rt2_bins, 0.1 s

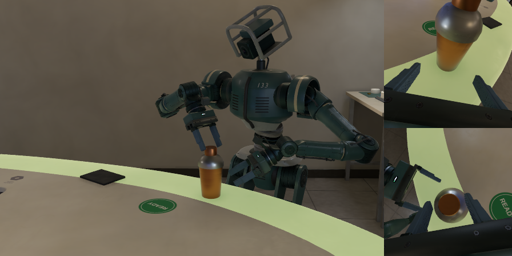R 539 91 1104, 12 53 -84, 98 -22 0, 64. L 484 155 986, 58 -65 -50, -75 -66 0, 104. Base. Camera 1757 948 1516, -77 -59 -23, -61 80 -2

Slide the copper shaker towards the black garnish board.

0 124 117 136 128 128 128 108 136 119 125 128 128 128 13 128 128 128
